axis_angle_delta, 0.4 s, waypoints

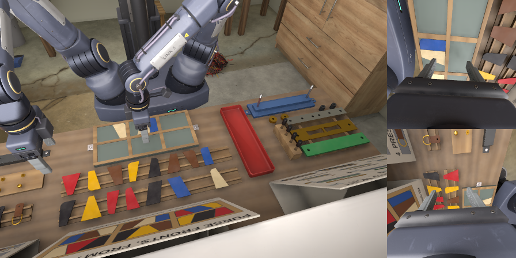R 435 -302 160, 0 1 -100, -100 0 0, 75. L 314 -61 45, 0 -1 -100, 100 0 0, 75. Camera 847 -46 674, -61 18 -77, 26 97 2

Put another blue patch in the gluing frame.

right position: 0.0 0.0 0.0; rotation: -1.00 -0.08 -0.01 0.1
left position: 9.2 14.0 -0.1; rotation: 0.85 -0.44 0.29 0.2
